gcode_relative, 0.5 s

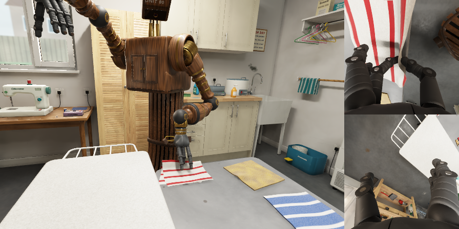R 676 14 1334, 0 0 -100, 0 100 0, 126, tips 0 -75 145, 23 74 147, 0 74 147, -23 74 147. L 293 338 765, 18 16 -97, -71 -66 -24, 0, tips 0 7 141, 23 -78 145, 0 -8 146, -23 -78 145. Camera 1038 668 1220, -86 -45 -24, -47 88 3

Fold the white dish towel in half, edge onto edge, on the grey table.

G4 P0
